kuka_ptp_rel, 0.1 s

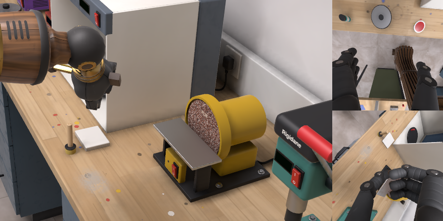R joints -9 96 87 -47 65 113, 518 -517 279, 32 52 -79, 49 62 61, 0, tips 0 0 145, 23 11 108, 0 11 108, -23 11 108. L joints -8 142 120 -45 59 -69, 436 370 368, 0 0 -100, 0 -100 0, 126, tips 0 76 145, 23 -74 147, 0 -74 147, -23 -74 147. Torso joints 830. Camera 141 -1450 879, 43 73 -53, 88 -47 6

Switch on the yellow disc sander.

R: PTP_REL {A1 -2.48, A2 -1.21, A3 -1.09, A4 4.63, A5 -4.28, A6 -0.77}
L: PTP_REL {A1 -0.08, A2 -0.01, A3 0.05, A4 -0.07, A5 -0.10, A6 0.06}
